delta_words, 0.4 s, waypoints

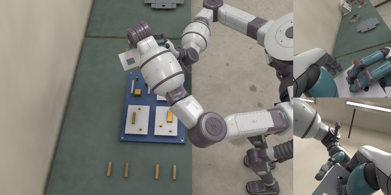R -41 1169 1123, -95 -2 -31, 1 -100 2, 0, tips 21 48 153, 29 65 155, 6 66 154. L -78 1153 1117, 0 100 0, 34 0 -94, 109, tips 21 7 153, 30 -122 154, 6 -123 154. Base. Camera 2342, -3 80 60, 100 4 0

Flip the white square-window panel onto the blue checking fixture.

R up 1 away 1 tipnear 5 ccw 2 tipright 2t502518493i500488495m500495497 L right 1 up 36 ccw 2 open 10t500506499i500492499m500493500 B500500500
